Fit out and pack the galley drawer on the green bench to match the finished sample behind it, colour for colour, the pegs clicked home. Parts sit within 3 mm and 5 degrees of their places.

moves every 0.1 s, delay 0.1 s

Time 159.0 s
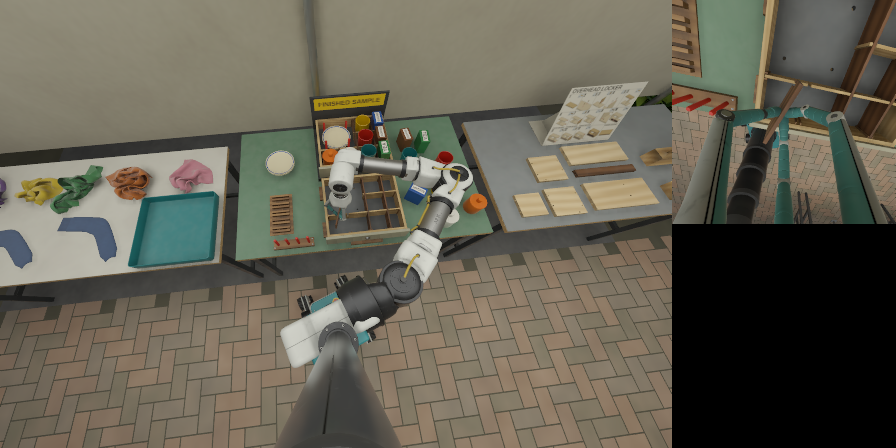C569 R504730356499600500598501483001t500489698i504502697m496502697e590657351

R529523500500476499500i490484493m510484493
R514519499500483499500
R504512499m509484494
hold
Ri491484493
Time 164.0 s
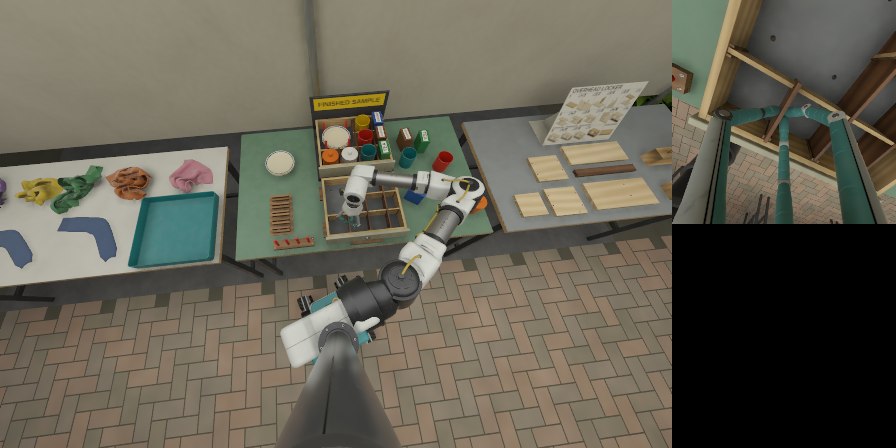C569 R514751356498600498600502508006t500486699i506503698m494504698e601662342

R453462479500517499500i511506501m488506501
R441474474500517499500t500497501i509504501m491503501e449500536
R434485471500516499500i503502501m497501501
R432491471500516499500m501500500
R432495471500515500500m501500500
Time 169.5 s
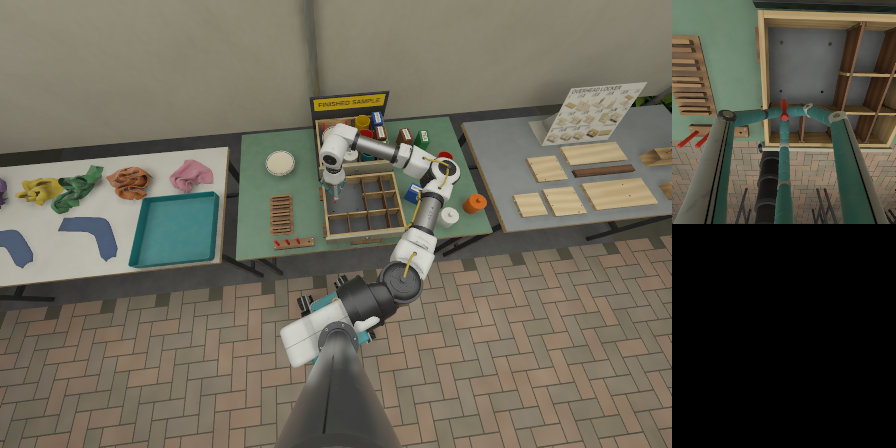C569 R499723379501600499592499462007t500491698i509506699m491506699e582657356

R543498554501498499500
R543501554t500512496i481491492
R542506553
R537518547501499499500
R531532539501498499500
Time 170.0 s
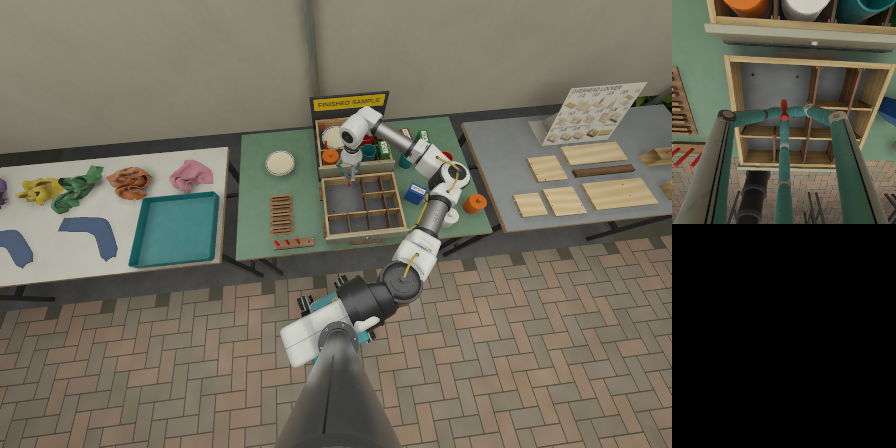C569 R516724401501600499593499464007t500491699i508506699m491506699e588657352

R519545524e501511499
R509550512
R502546503
R500536500
R499521499
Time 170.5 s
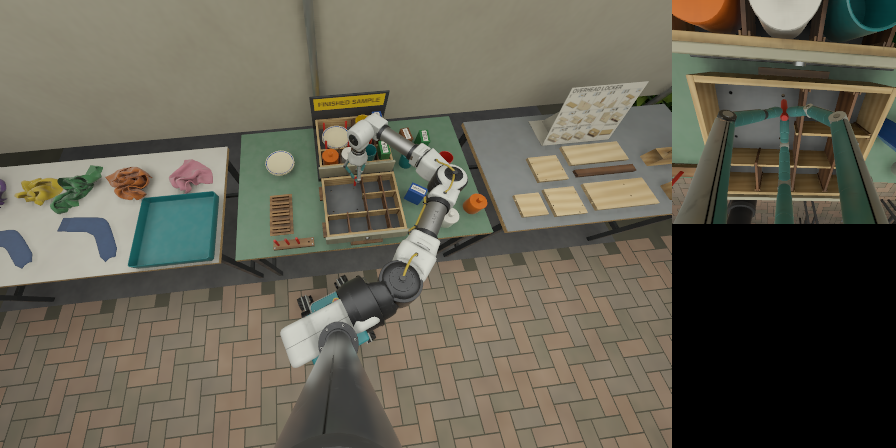C569 R523741409502600499594498465007t500491699i508506699m491506699e588660351

R499510498
hold
hold
hold
R499500500
R498501500
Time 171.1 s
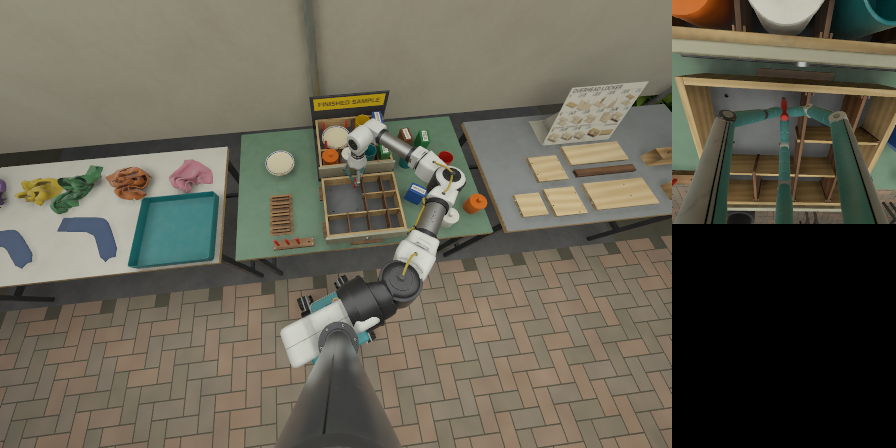C569 R522746410502600500594498465007t500491699i508506699m491506699e588662351

R498502500
R498504499
R499505499
R500506499
R500505499
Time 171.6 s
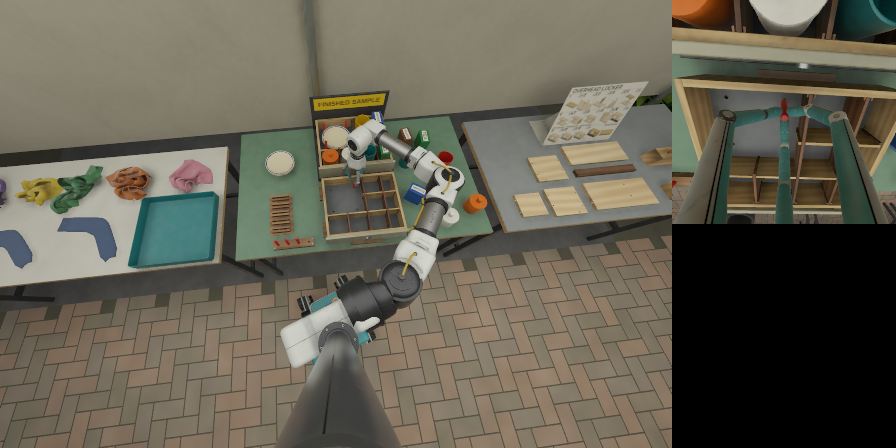C569 R522747410502600500594498465007t500491699i508506699m491506699e587663352

hold
hold
hold
R500503498
R500505498
R500508499
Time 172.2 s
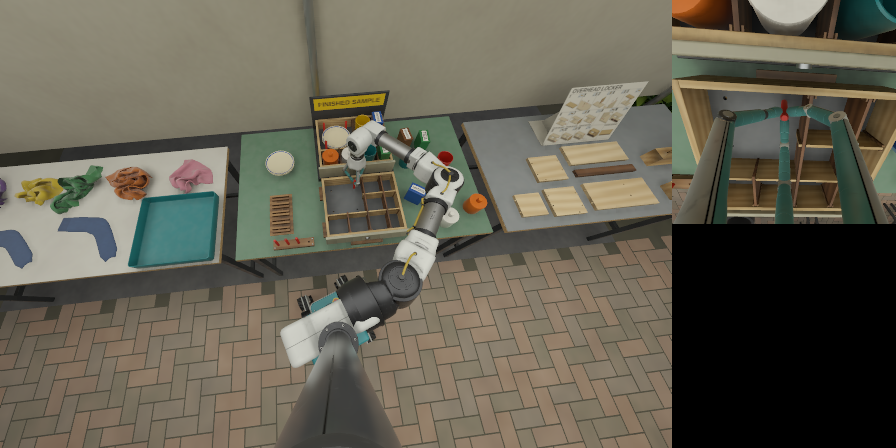C569 R522748410502600500594498465007t500491699i508506699m491506699e587663352

R500510499
R500510499
R501507499
R501500499
R501496498
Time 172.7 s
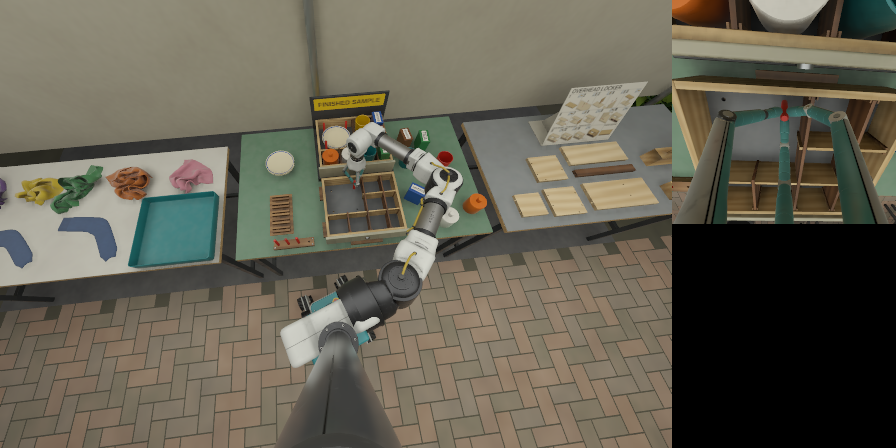C569 R522750411502600500594498465007t500491699i508506699m491506698e587664353

R501497498
R500499498
R499500498i480491491m519491492
hold
R499500499
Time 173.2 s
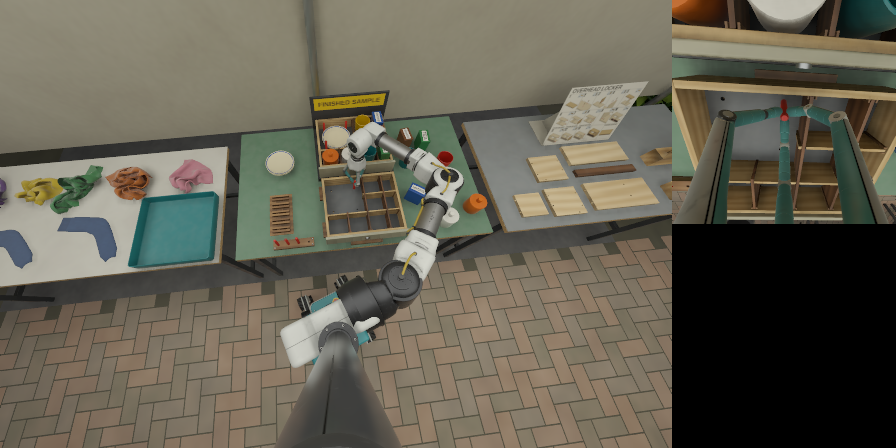C569 R522750410502600500594498465007t500491699i508506699m491507698e587664352

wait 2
Rt500509497i485494494m514493495
R500499499t500503499i495498498m505498498
R499498499t500499500i501500500m499500500
R499494499i501500500m499500500
R498483498t500498500i501501500m499501500
R495471495t500500499i499500500m501500500
R484465482500501501500t500497500i502501500m498501500
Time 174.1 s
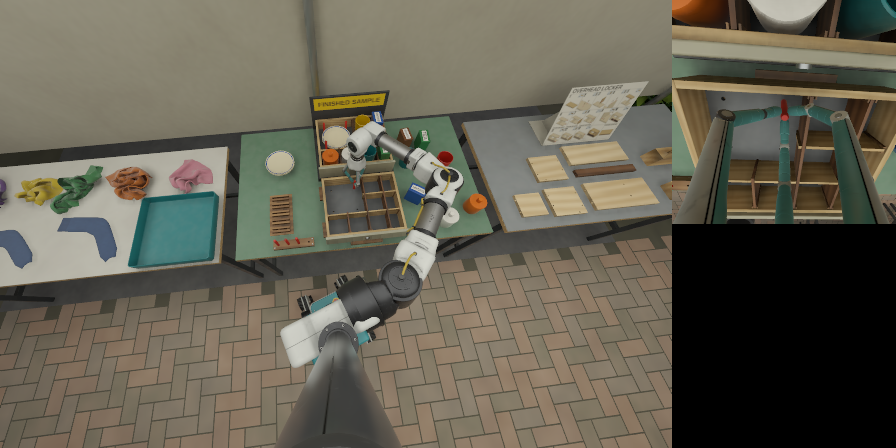C569 R522749410502600500594498465012t500489699i510507699m489508699e587664352

R472468468t500493501i506503500m495502500
R460478455500502500500t500492501
R454487449i504501500m496501500
R452493446499502500500i502500500e486500508
R452496446e484500509
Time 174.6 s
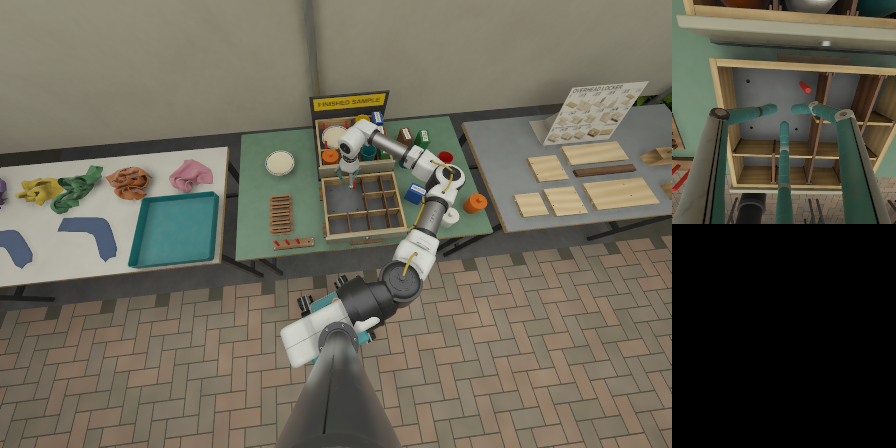C569 R511738399502600501593499464025t500481699i516510699m484510699e586661353

R452497446
R451497446500501500500
R451498446500502500500
R451498446
R451499445499502501500
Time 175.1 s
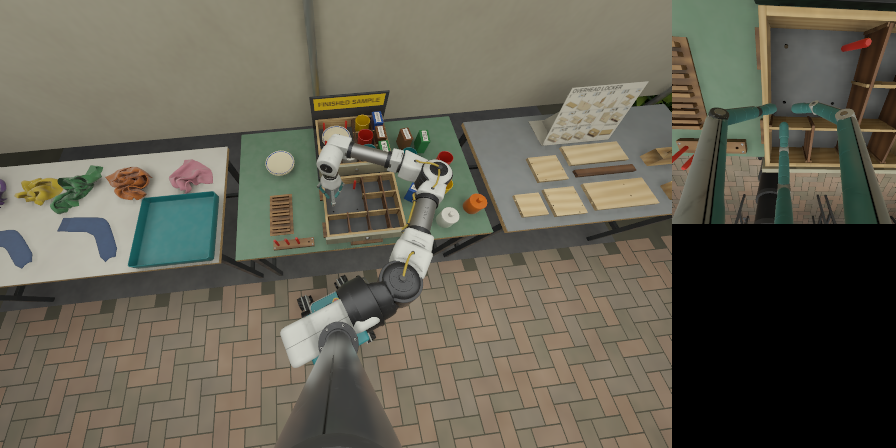C569 R492737378501600500592499462026t500480699i517510699m483510699e577662358

R451498445
R451498446500502501500
R451497446e451505511
R450498445e447504510
R451499445500501500500e445504508
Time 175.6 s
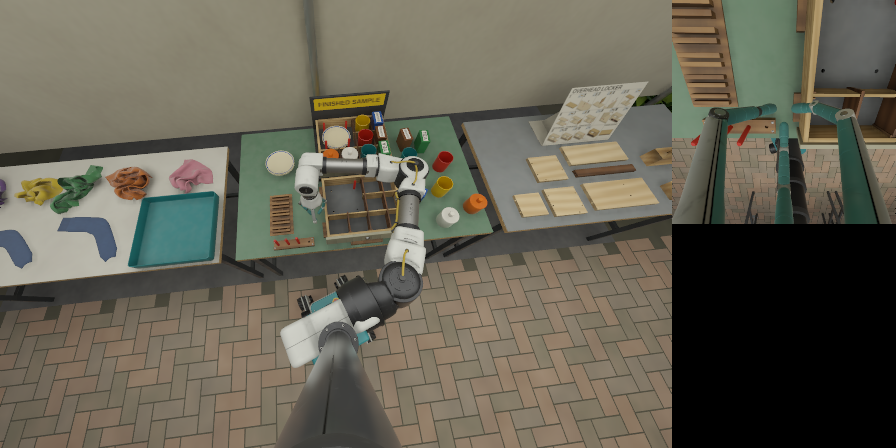C569 R472737357501600500591500460026t500480699i517510699m483510699e559665363

R453503447
R459507452500502501500
R469513463
R480516476
R490513487
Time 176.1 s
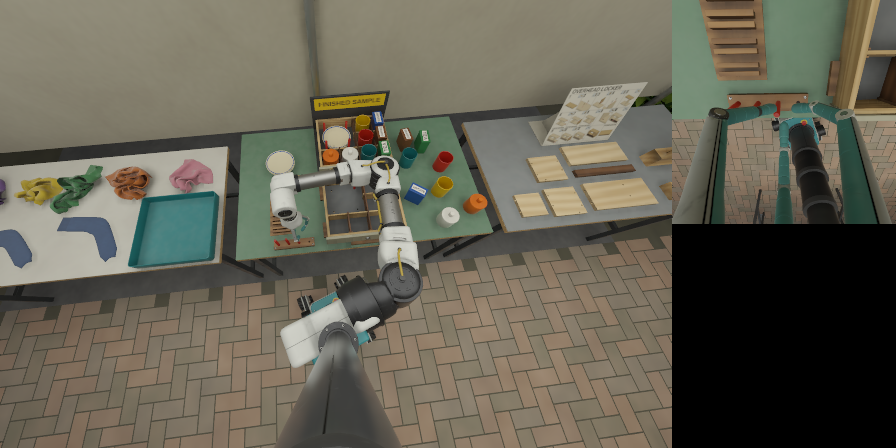C569 R455739337500600501591500458026t500480699i517510699m483510699e538667366

hold
R499502498
hold
hold
hold
R501505498
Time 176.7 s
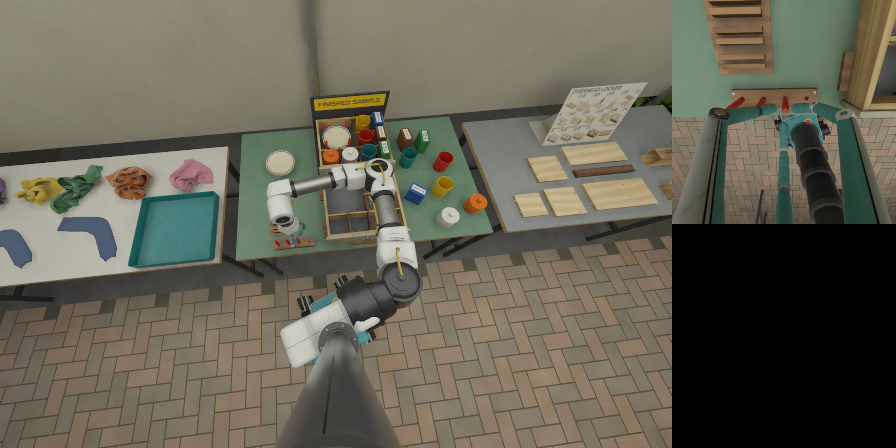C569 R452743334500600500591500458026t500480699i517510699m483510699e535670366

R501511498
R501516498
R500516499500501500500t500502500i498498500m501499500
R500512499t500508500i493496500m506496500
R500508499t500501500i499499500m501500500
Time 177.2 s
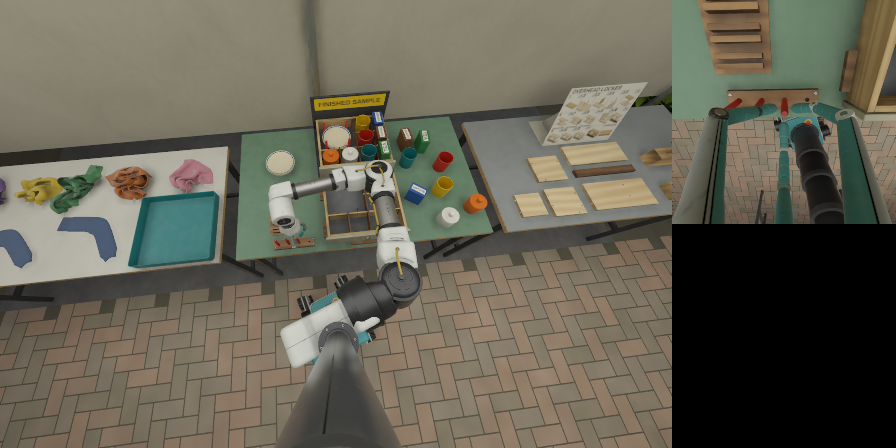C569 R452747334500600500591500457026t500481699i517510699m483510699e535672365

R500504499500500500500t500505499i493496498m507496498
Rt500502500i498499500m501499500
Rt500504501i497498501m502499501
Rt500503501i498499501m502499501
Rt500503500
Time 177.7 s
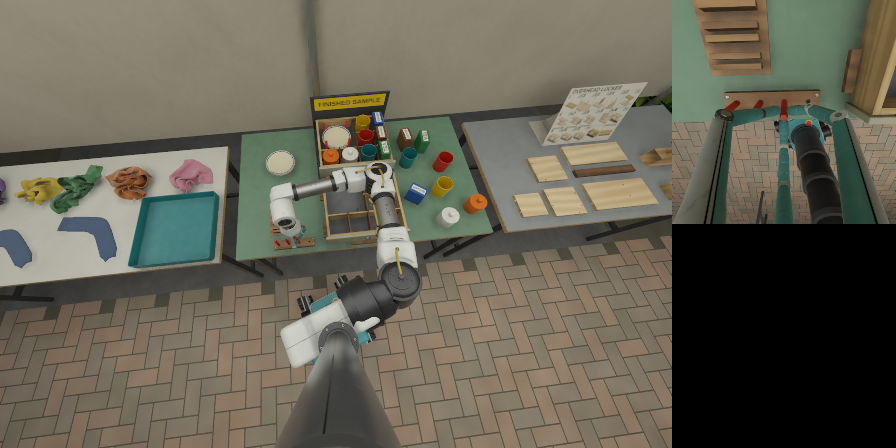C569 R453749334500600500590500457012t500488699i511506699m488507699e535673365

R499498499t500503499i496498499m503498499
R500494499t500509496i489493495m510494496
R500488500t500514495i482490492m517490493
R500482500t500514494i481489491m518490492
R500477500m518490492
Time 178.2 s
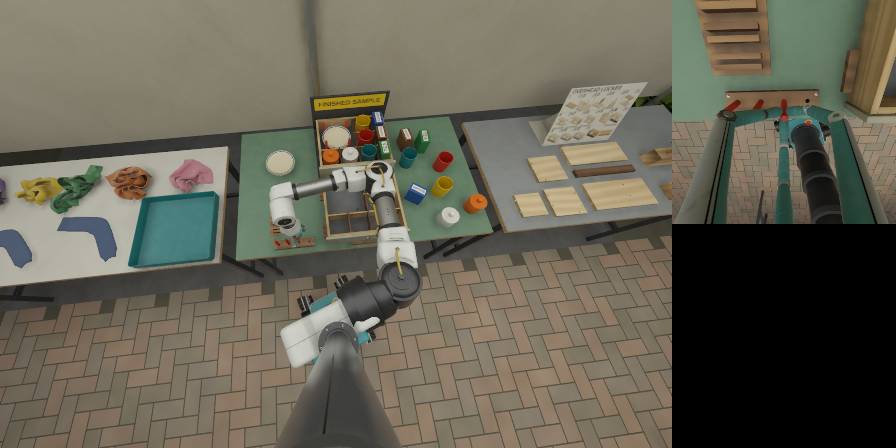C569 R453747335500600500590500457008t500491699i508505699m490506699e535673365

R500471499t500513495
R500469498
R500475497
hold
hold
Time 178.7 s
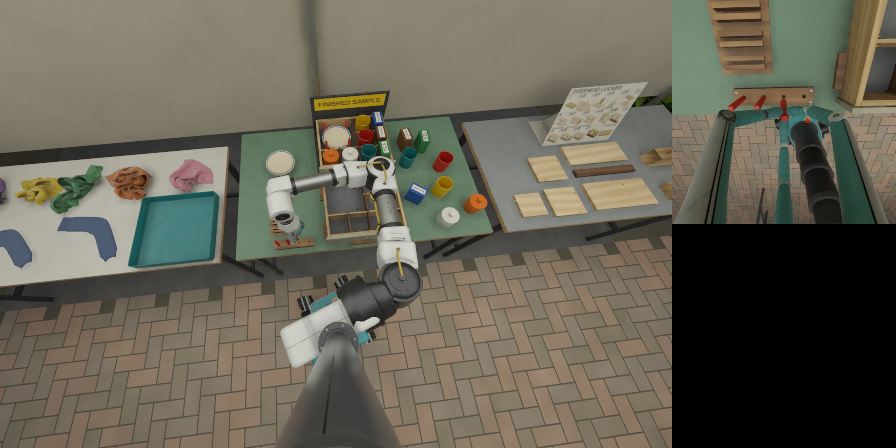C569 R453737335500600500590500457007t500491698i508505699m490506699e535668366

hold
hold
R503487501500496499500
R508475505500492499500
R522467514500488499500t500512496m519490492
R537469521500486499500
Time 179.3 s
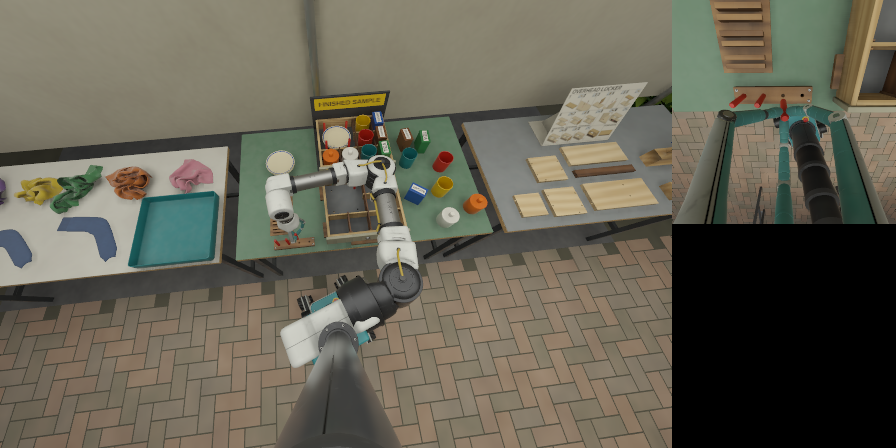C569 R454732336500600500592500462007t500491698i508505699m490506699e538664366

R551478529500485499500
R558487532500485499500
R561494535500486499500e573492488
R562497537500486499500e573492483
R562498538500486499500
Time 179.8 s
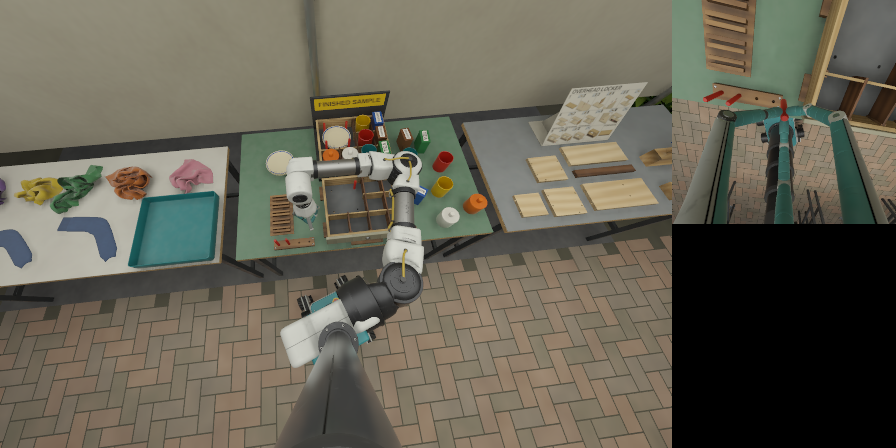C569 R473726346501600500598499479007t500491699i509505699m490506699e558660365

R562499538500486498500
R562499538500486498500
R562499538500486498500
R562499538500485498500
R562502537500485498500
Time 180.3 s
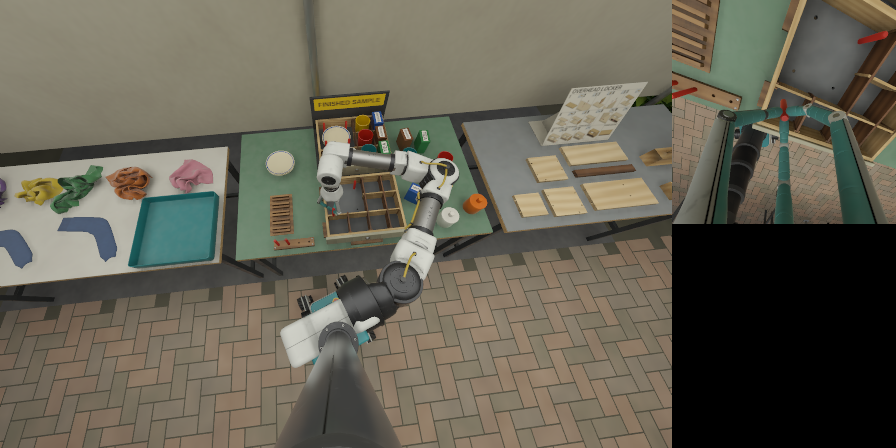C569 R497726362502600500600498499007t500491699i509505699m490506699e584658355

R560510536500484498500
R555520535500483499500
R543534528500483499500
R530545519500483499500
R517546509501487499500
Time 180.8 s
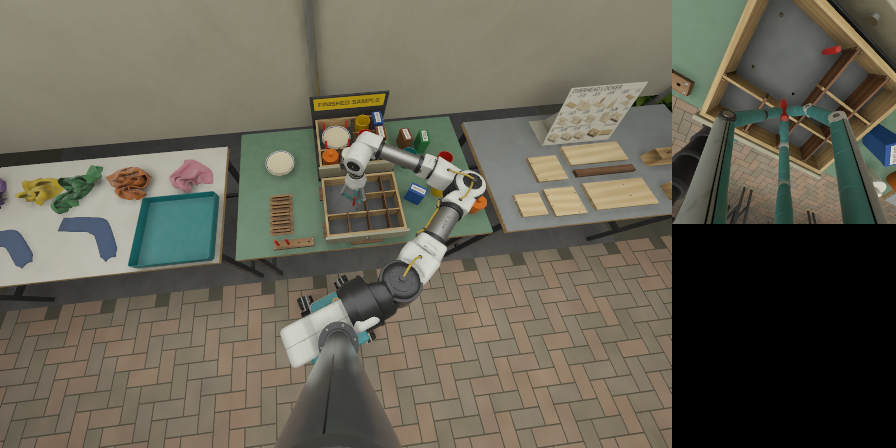C569 R521731377504600500598497521007t500491699i509505699m490506699e600658343

R508539503501491499500e504506496
R502524499501495499500
R500511498
Rt500511496i481490491m520490491
hold
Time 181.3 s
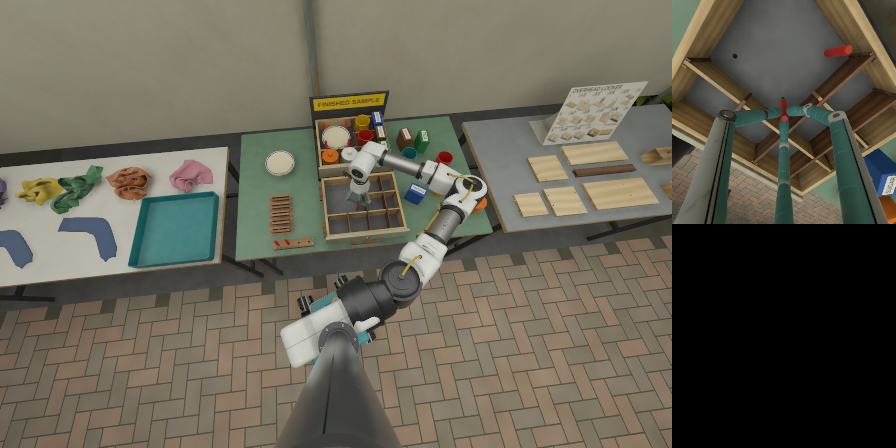C569 R525746379505600501594495533007t500491699i509505699m490506699e601661342

hold
R499500499
R499502499
R499503499
R499504498500500501500
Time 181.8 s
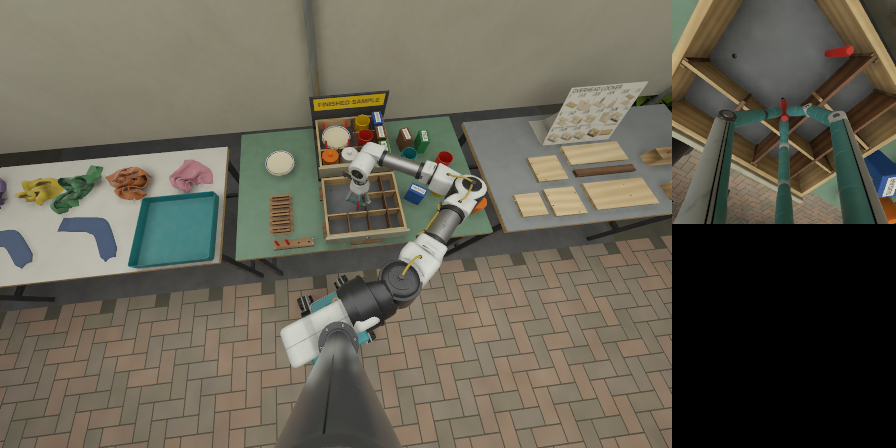C569 R525746379505600501594495533007t500491699i508505699m490506699e601661342

R499506498
R499507498
hold
R499503499
hold
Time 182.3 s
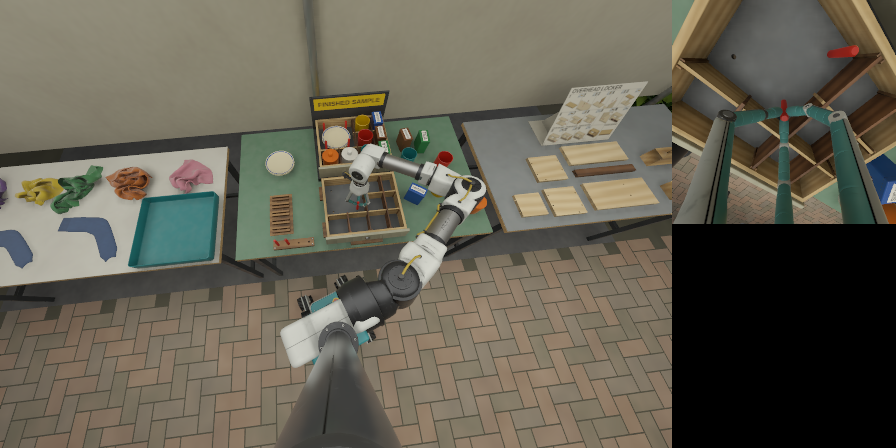C569 R525749379504600501594496533007t500491699i508505699m491506699e601661342

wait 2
R500500498
R500502498
R501504497
R501507498
R501509498
R501510498
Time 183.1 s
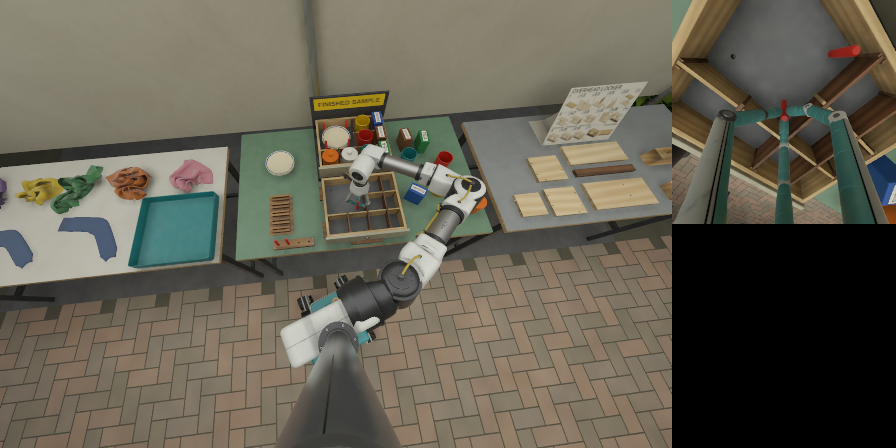C569 R525749380504600501594496533007t500491698i509505699m491506698e601662342

hold
R501503498
R501498498
hold
R500500498
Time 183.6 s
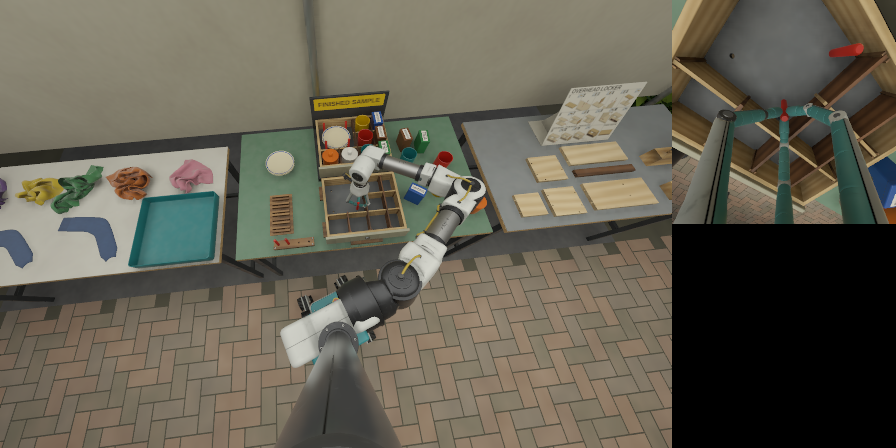C569 R525750380504600501594496533007t500491698i509505698m491506698e601662342

R499501498
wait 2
Rt500505498i490495496m510495496
R500500498t500499500i500500501m501500500
R500498498i501500500m499500500
R500495498t500499500i501501500m499501500
R498482498500499500500t500498500i501501499m498501500
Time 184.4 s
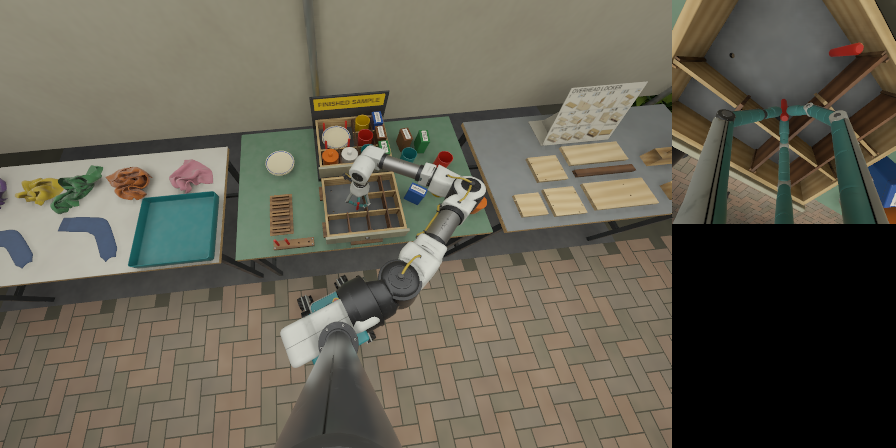C569 R525750379504600501594496533010t500490698i510506699m490507699e601662342

R494469496500498500500t500500499i499500500m501500500
R477463488500496500500t500494500i504502500m496502500
R459467477500494500500t500493501i505503500m495502500
R443478469499493500500t500494501i505503500e468500526
R435487465499493500500t500497501e460502530
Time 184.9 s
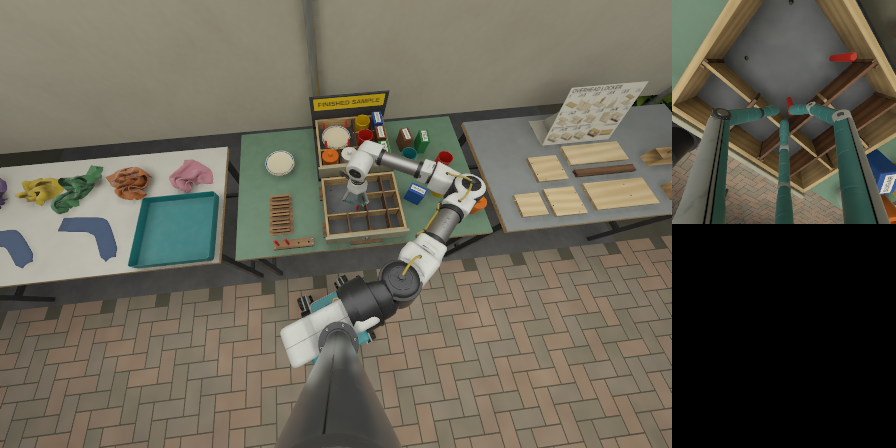C569 R517740375504600501592496538022t500482699i515509699m485509699e596661346

R434494463499493501500m499501501
R434496462500493501500
R435497462500493501500i501500500
R435497463500493501500
R435497463499493501500
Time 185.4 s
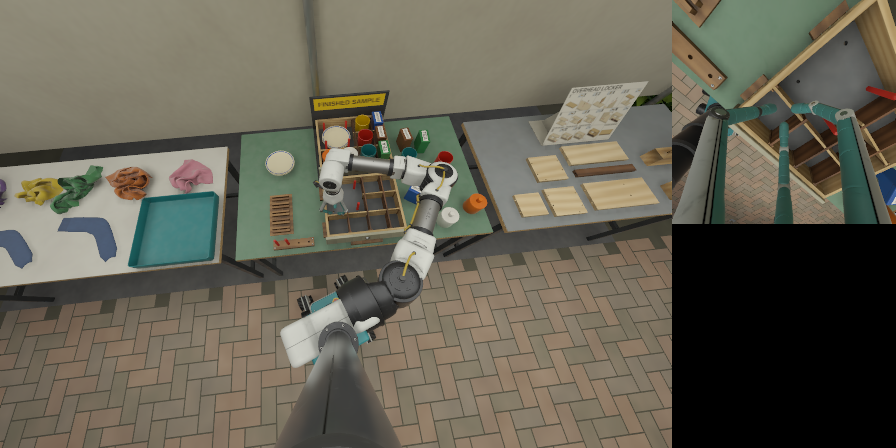C569 R494737362503600501589497546026t500481700i517510699m483510700e579662356

R435497462499493501500
R434497461499493501500e434504516
R434496461500493501500
R434496462500494501500
R436497463500494502500
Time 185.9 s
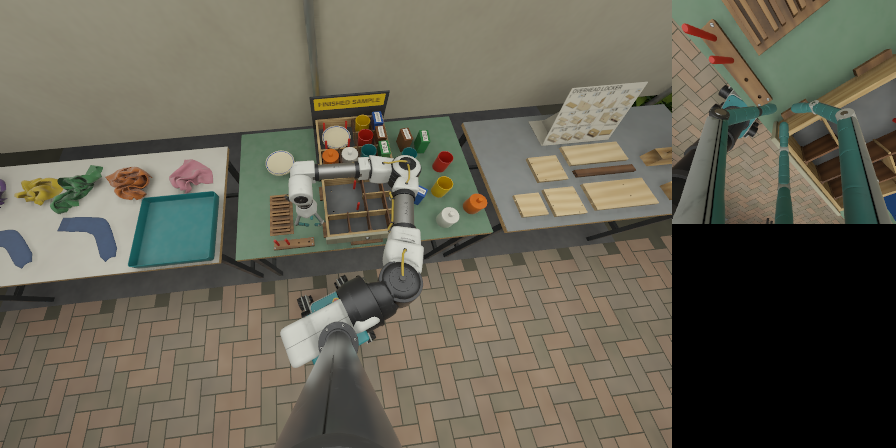C569 R468737348502600500584498554026t500481700i517510699m483510700e552665365

R438501465500494502500
R443506467500494502500
R455514474500494501500
R469518482500494501500
R484515490
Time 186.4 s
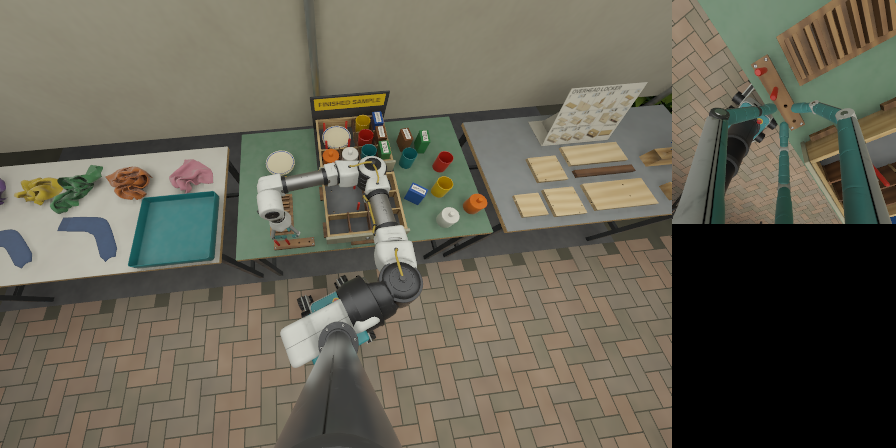C569 R444738335501600500579499561026t500481700i517510699m483510700e526667365

R493509495
hold
hold
hold
hold
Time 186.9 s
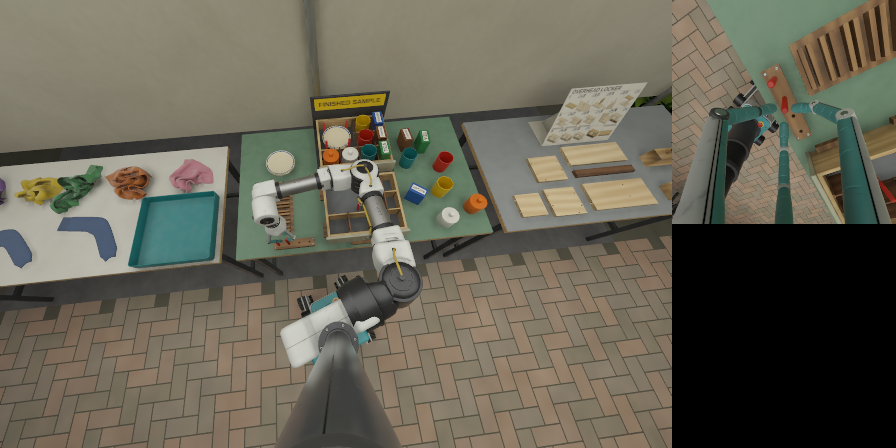C569 R440742333500600500577500564026t500481700i517510699m483510700e523669364

R502506499
R503512499
R503518499
R501517499t500503500i498499501m503498500
R500514499t500508500i494497501m508495500
R499509499t500505500i491495500m505497500
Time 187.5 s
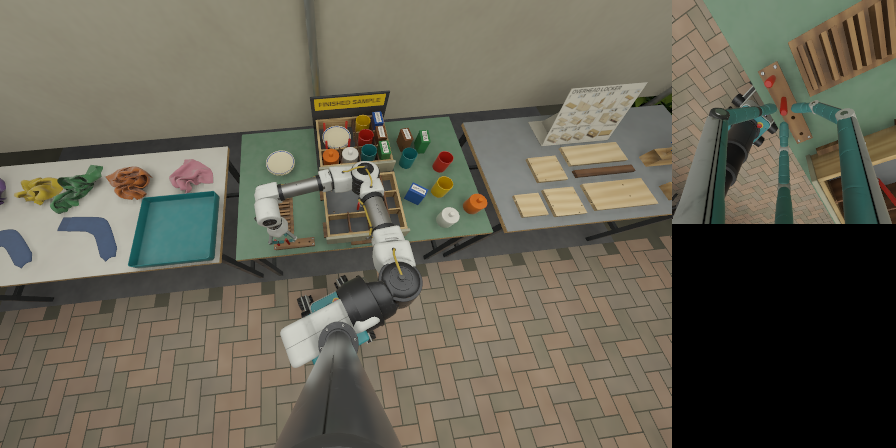C569 R441748333500600500577500564023t500483700i516509700m485509700e524672364

R499505498t500505500i495497500m505497500
Rt500502499i498499499m502499499
R500500498t500507498i493496497m509495497
Rt500510496i487492494m513492494
Ri487492494m513492494
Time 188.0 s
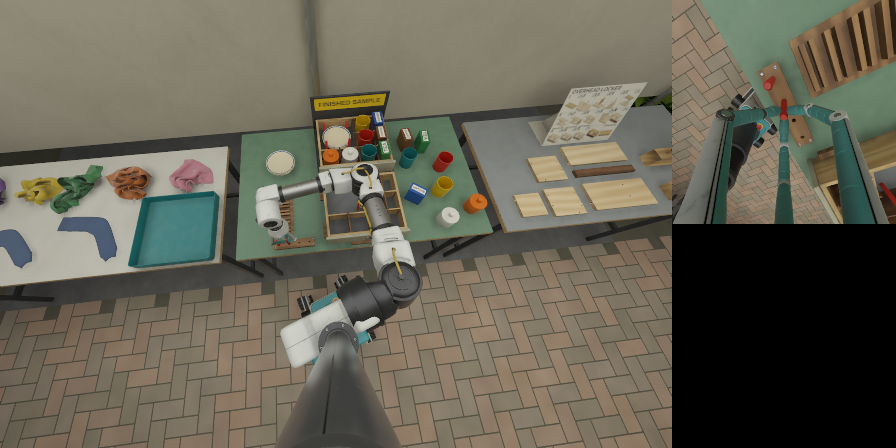C569 R441750333500600500577500564010t500489699i510506699m490506699e523673364

R500498499t500510497
R499494499i487493495m513492495
R499488499t500510497
R499482499i486492494m514492494
R499477499m515491494
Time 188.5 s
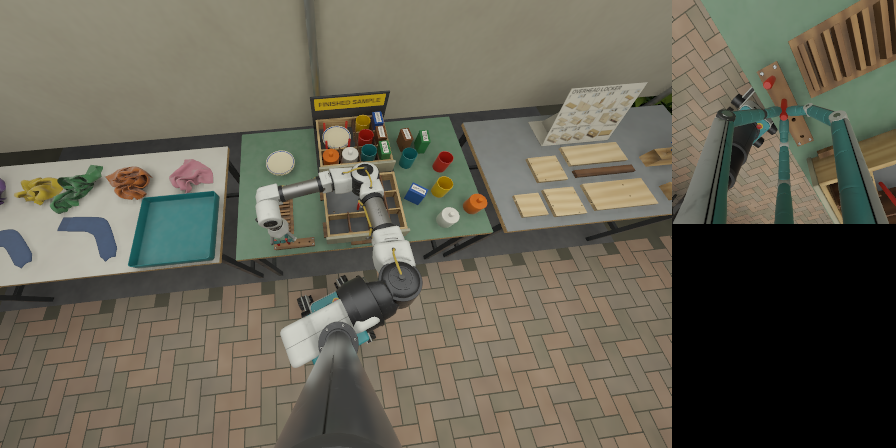C569 R441748333500600500577500564008t500490699i509505699m491505699e524673364

R500472499t500511496
R500469498i485492494m515491493
R500475498m516491493
Ri484491493
Rt500512496m516490493
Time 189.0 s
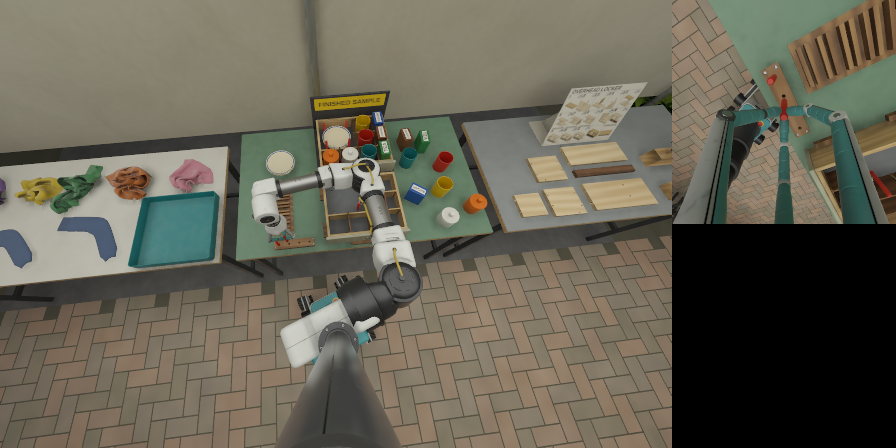C569 R441738333500600500577500564008t500490699i509505699m491506699e523667365

hold
Ri483491493m517490493
Rt500513495m518490492
R500492501500498500500i482490492m518489492
R503480503500494500500
R509470513500490500500
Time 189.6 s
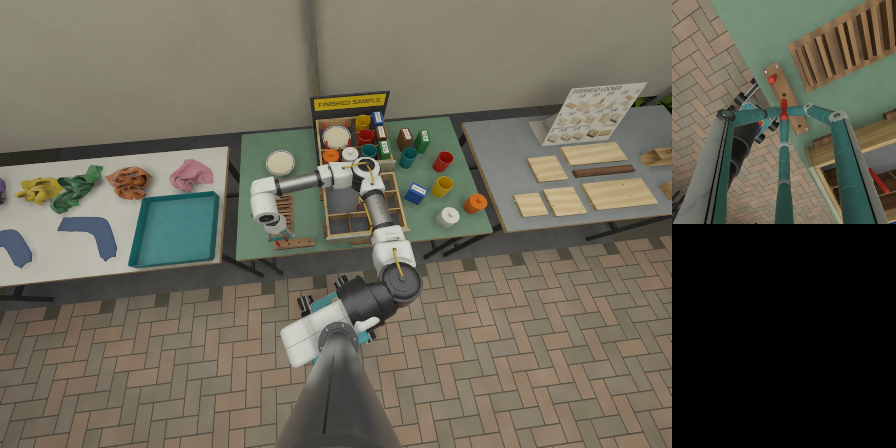C569 R441737333500600500576500564007t500490698i509505699m492506699e523667365

R519467525500486499500
R529473539500484499500
R536482550500484499500
R540491556500484499500
R542495559500485499500
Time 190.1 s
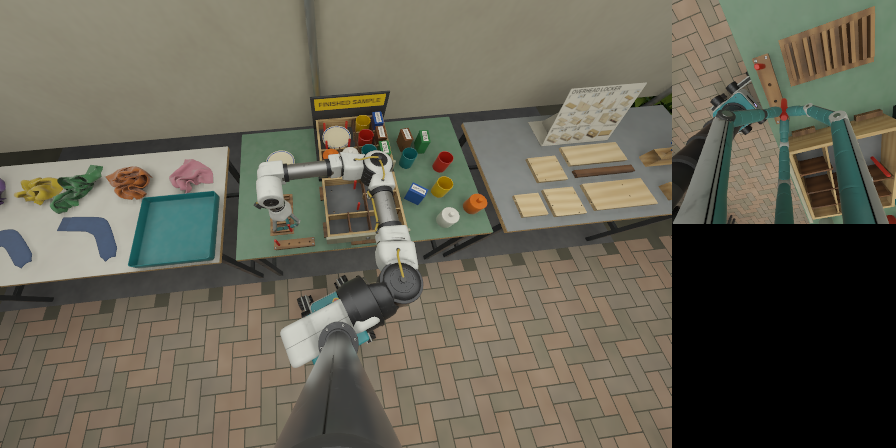C569 R449726344501600500564500577007t500490698i509505699m491506699e534661367

R541497559500485499500
R540498559500485499500
R540499559501485499500
R540499560501484499500
R540499560501484499500
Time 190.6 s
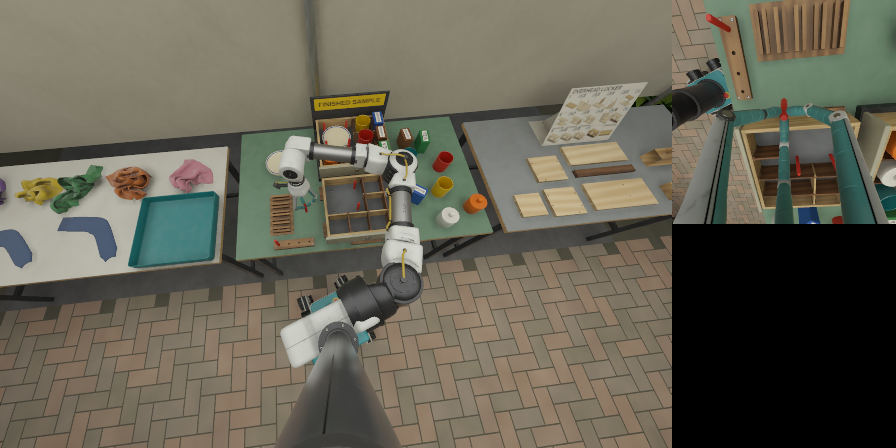C569 R465725368502600499546500589007t500490698i509505699m491506699e552659366

R540500558500484499500
R540501557500485499500
R540503557500486500500
R538508554501486500500
R535515549501484499500
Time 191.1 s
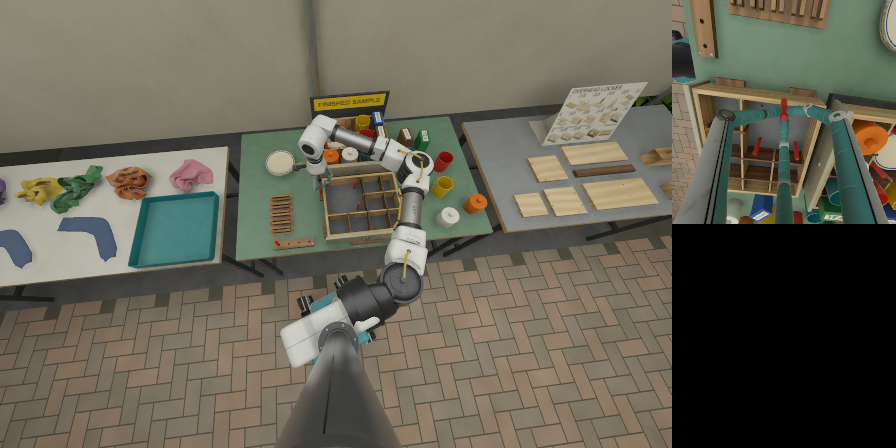C569 R482726392502600499526500597007t500490698i509505699m491506699e564658363

R526527537501485499500
R515540522m519490491
R506546509e499517499
R501543501e499515499
R499530499501499500500
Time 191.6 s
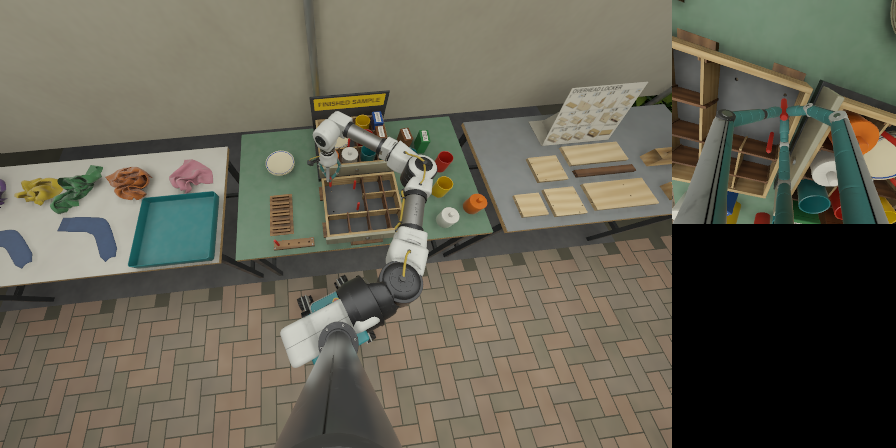C569 R491738407503600500510500600007t500490698i509505699m492506699e566662362

R499516498
hold
hold
hold
R500500499
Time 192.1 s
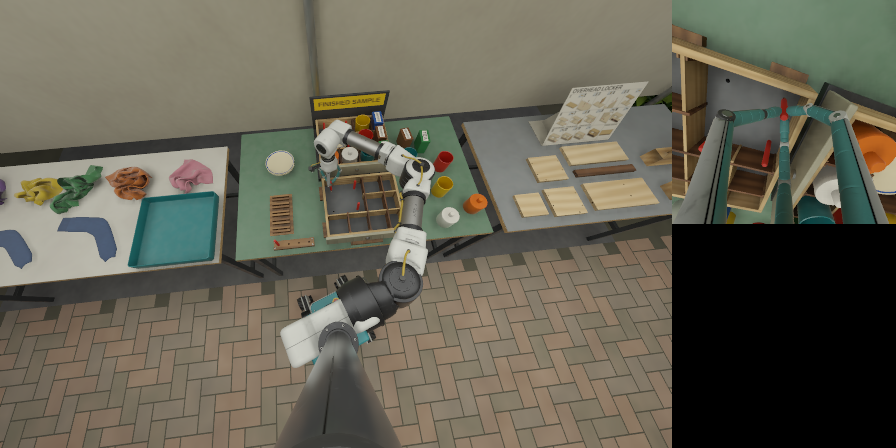C569 R491746407503600500509499600007t500490698i509505699m492506699e566664361

R500502500
R500503500
R500504499
R500505498t501512496i481491493
R500506498
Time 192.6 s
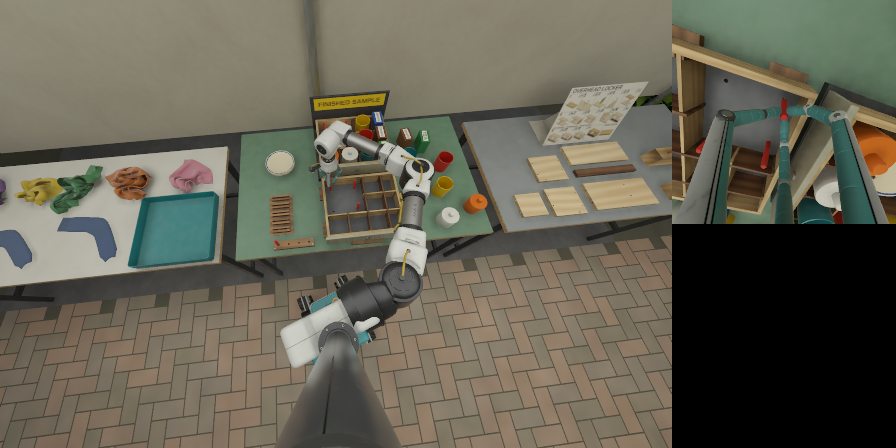C569 R491747407503600500509499600007t500490698i509505699m492506699e566665361

R500505498
hold
hold
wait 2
R499503499
R500505499
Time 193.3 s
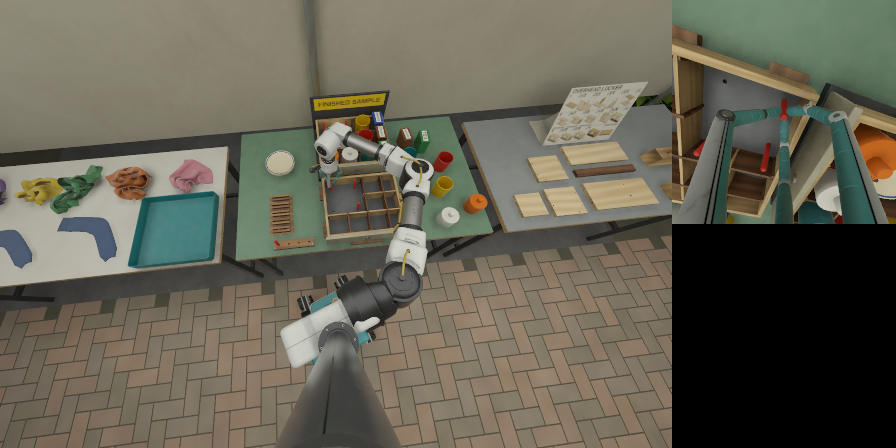C569 R492749407503600501509499600007t500490698i509506699m492506699e566665362

R500509499
R501511499
hold
hold
R500502498
